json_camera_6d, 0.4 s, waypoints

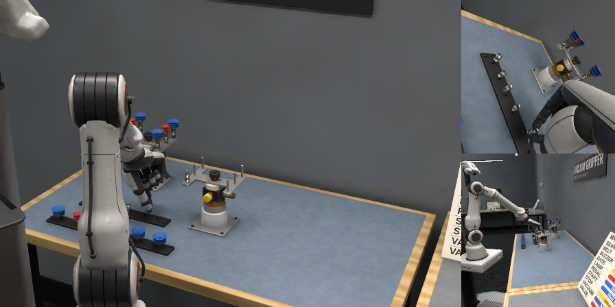R -231 139 1821, 25 88 40, -4 -41 91, 0, tips 21 51 176, 23 82 178, 9 62 99, -14 58 88, -30 57 79. Camera 917, 1 -91 -41
{"arm": {"position": [-0.231, 0.139, 1.821], "rotation": [-0.968, 0.243, 0.061, -0.044, -0.405, 0.913], "gripper": 0.000, "thumb": [0.021, 0.051, 0.176], "index": [0.023, 0.082, 0.178], "middle": [0.009, 0.062, 0.099], "ring": [-0.014, 0.058, 0.088], "little": [-0.030, 0.057, 0.079]}}

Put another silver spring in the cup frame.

{"arm": {"position": [-0.214, -0.006, 1.750], "rotation": [-0.968, 0.244, 0.055, -0.050, -0.403, 0.914], "gripper": 0.000, "thumb": [0.022, 0.053, 0.176], "index": [0.023, 0.080, 0.177], "middle": [0.009, 0.062, 0.100], "ring": [-0.014, 0.059, 0.087], "little": [-0.030, 0.056, 0.080]}}
